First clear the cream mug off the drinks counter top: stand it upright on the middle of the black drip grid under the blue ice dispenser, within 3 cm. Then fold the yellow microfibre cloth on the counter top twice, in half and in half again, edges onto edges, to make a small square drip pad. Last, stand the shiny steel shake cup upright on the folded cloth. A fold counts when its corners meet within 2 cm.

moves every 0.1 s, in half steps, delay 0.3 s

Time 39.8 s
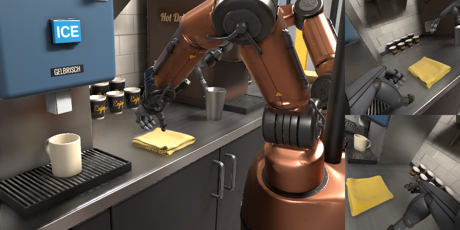C517 R518570562490594469403497523081t512479598i517596601m503599599r490600596e617502559 L491580485530587540573506432032t512483604i517438605m503438605r490438602e530500397

R552496537486532512500i500503497
R554498538486532515500i500503497
R555500537486532515500i500503497
R557502538487532516500i501503497
R557502538487532516500i501503497
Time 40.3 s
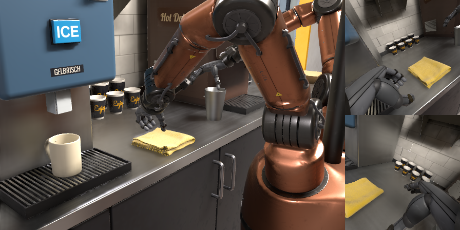C517 R531568572469587462415492552081t512479598i517596601m503599599r490600596e632499556 L491580485530587540573506432032t512483604i517438605m503438605r490438602e530500397

R557504538489532518500i501503497
R557506538489530518500i500503497
R557506538490530519500i500503497
R557506538490530519500i500503497
R555506537490530519500i500503497
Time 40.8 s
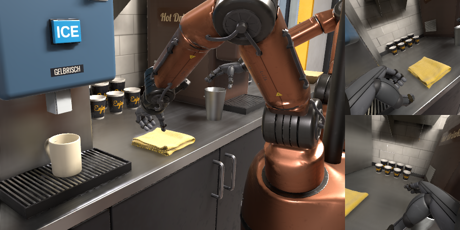C517 R546569582444576466437488577081t512479598i518596601m503599599r490600596e650504554 L491580485530587540573506432032t512483604i517438605m503438605r490438602e530500397

R554508538490532519500i500503497
R554508538488532520500i500503497
R550512537490530519500i500503497
R546518535490530519500i500503497
R534528531490530519500i500503497
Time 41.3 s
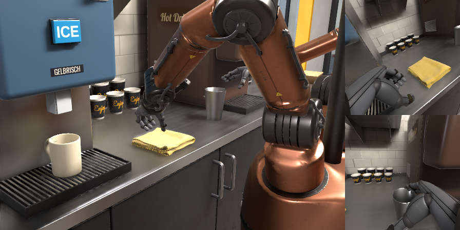C517 R561570594424561479465487593081t512479598i517596601m503599599r490600596e669516553 L491580485530587540573506432032t512483604i517438605m503438605r490438602e530500397

R523536527490530519500i500503497e523568515
R510546523490530519500i501503497
R497552518490530519500i501503497
R493550514493526516500i501503497
R492544509495522512500i500503497
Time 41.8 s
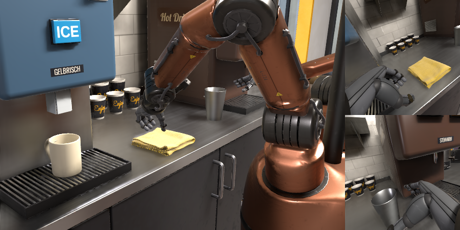C517 R570577603410544499495493600081t512479598i517596601m503599599r490600596e681533553 L491580485530587540573506432032t512483604i517438605m503438605r490438602e530500397

R494530505495516510500i500503497
R495518504497508505500i500503497
R498508501498504501500i500503497
R500502500i500503497
Ri500503497
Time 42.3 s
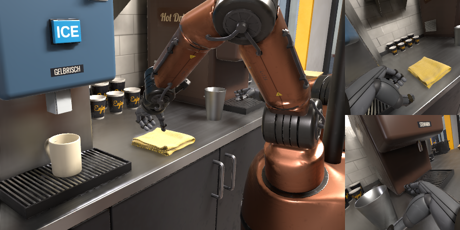C517 R568588606407533515515500599081t512479598i518596601m503599599r490600596e680555560 L491580485530587540573506432032t512483604i517438605m503438605r490438602e530500397

Ri500503497
R497500500i500503497
R484506503i500503497
R466514506i500503497
R448522510i500503497
R439526512i501503497e449538541
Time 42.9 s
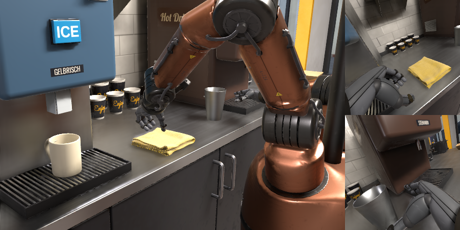C517 R567589607407533516517500599081t512479598i517596601m503599599r490600596e678557562 L491580485530587540573506432032t512483604i517438605m503438605r490438602e530500397

R440524509i501503497e447540537
R447520509t500503502i501497502m500496503r500496503
R456514506t500505503i500494503
R467510505m500496503r500495503
R483506501m500495503r500494503
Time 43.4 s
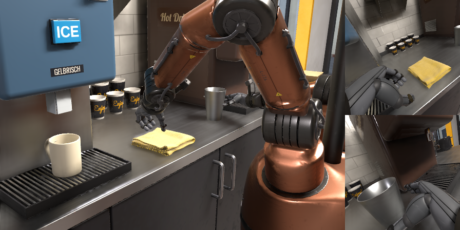C517 R554595609407533516516500599081t512479598i518596601m503599599r490600596e667565570 L491580486530587540573506432032t512483604i517438605m503438605r490438602e530500397

Rt500504502m500495503
Rt500506502i500497501m500499500
Rt501514504i500491503m500498500r500494502
Rt501528504i500483504m500494500r500494501
Rt502542501i499475504m500488502
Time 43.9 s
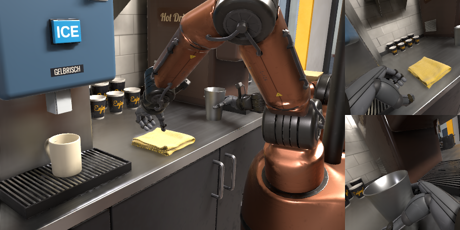C517 R547598610407533516517500599081t512485601i518591604m503592604r490592601e660568574 L491580485530587540573506432032t512483604i517438605m503438605r490438602e530500397

Rt502543497i499474502m500488501
Rt502546494i499472501m500485501r500497500
Rt503546493i499465497m500487500r500492500
Rr500492500
hold
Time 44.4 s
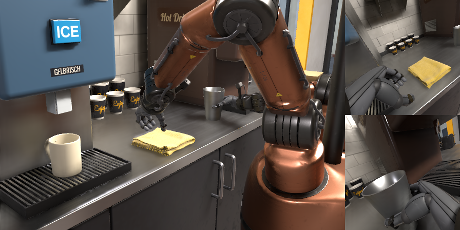C517 R547597610407533516516500599071t512499605i517584606m503583605r490586602e660568574 L491580485530587540573506432032t512483604i517438605m503438605r490438602e530500397

Ri500468498r500493501
hold
hold
R496482495
R491464487
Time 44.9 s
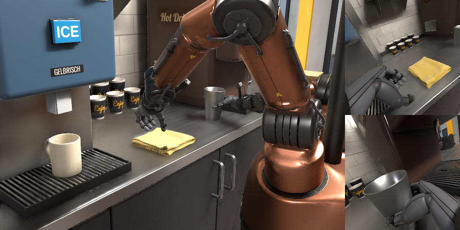C517 R547598610407533516517500599070t513500605i517582605m503582605r490580602e660568574 L491580485530587540573506432032t512483604i517438605m503438605r490438602e530500397

R480450470500496500500
R469444455500492500500t501545493i500467498r500495500
R458458441500486500500e472478513
R450478429500482500500
R442490420498478501500
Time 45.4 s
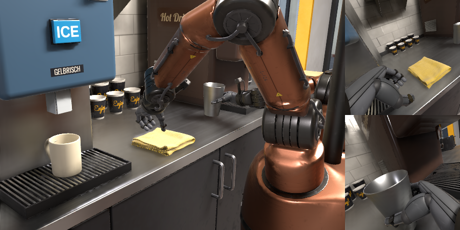C517 R545591607407533515515500599070t513500605i517582605m503582605r490579602e659562576 L491580486530587540573506432032t512483604i517438605m503438605r490438602e530500397

R440496414498474501500
R439498413500474500500e446510517
R439500413500474500500e443514517
R439500413500474500500e439510515
R439498413500474500500e431506512
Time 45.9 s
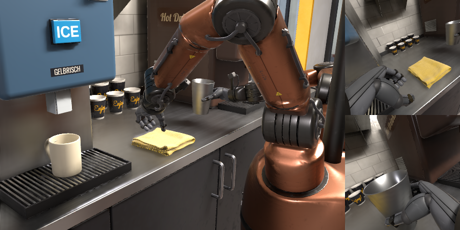C517 R529585584406533495495500600070t512500605i517582605m503582605r489579602e645560581 L491580485530587540573506432032t512483604i517438605m503438605r490438602e530500397

R439498413500474500500e428508509
R437498414500474500500
R439498416500474500500
R441498419500476500500
R450498429500478500500e438510495
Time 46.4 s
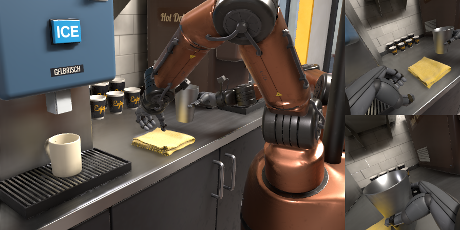C517 R513585562409533474473500596070t512500605i517582605m503582605r489579602e630562583 L491580485530587540573506432032t512483604i517438605m503438605r490438602e530500397

R460502444500482500500t501544493r501494500e448512492
R469510455500488500500 L502498499
R475518461500490500500
R484526475
R492530491
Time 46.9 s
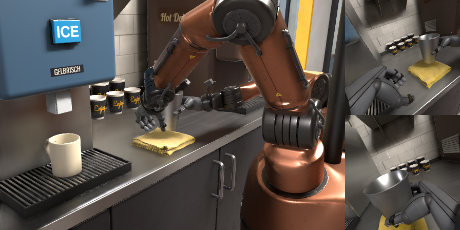C517 R498585541417533456453500588070t512500605i517582605m503582605r490579602e611564583 L491580485530587540573506432032t512483604i517438605m503438605r490438602e530500397

R499526498
R502520499
hold
R500502500
hold
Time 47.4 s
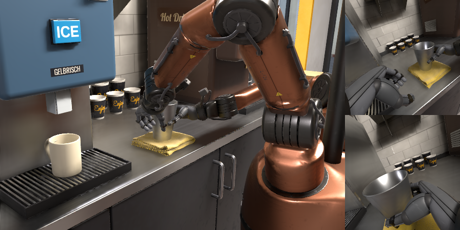C517 R494592535419533452449501586070t511500605i518582605m503582605r490579602e605569581 L491580485530587540573506432032t512483604i517438605m503438605r490438602e530500397

hold
Rt502534498i499475500m500491501r500495500
Rt500512501i500492501m500497500r500498500
Rt500499500i500501500m500501500r500501500
Rt500497500i500503500m500503500r500504500
Rt500496500i500505500m500505500r500505500
Rt500487495i500517493m500517494r500518495
Rt500483492m500514495
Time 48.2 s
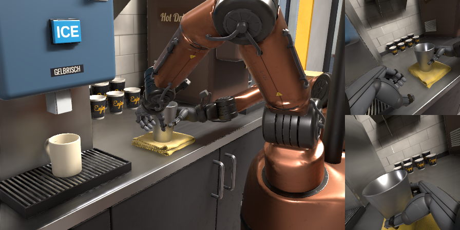C517 R494593535419533452449500586074t512497605i518583605m503583605r490580602e605570581 L491580485530587540573506432032t512483604i517438605m503438605r490438602e530500397

Rt501487494i500509495
Rr500505498
Ri500499500
hold
Rt500500499
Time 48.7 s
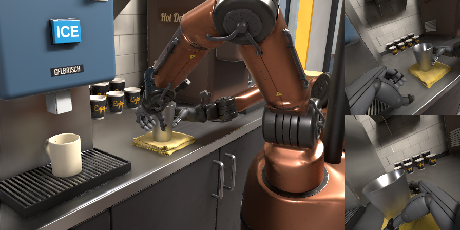C517 R494593535419533452449500586081t512480598i518599599m503598600r490598597e605570581 L491580485530587540573506432032t512483604i517438605m503438605r490438602e530500397

R503500500
R514498507
R527496516
R543494526e556496510
R557490533
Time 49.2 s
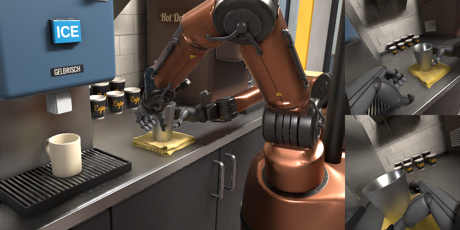C517 R495593535419533452449501586081t513480598i518598599m503599600r490599597e606571581 L491580485530587540573506432032t512483604i517438605m503438605r490438602e530500397

R561488535
R561484535
R562472536
R560458536
R553454531
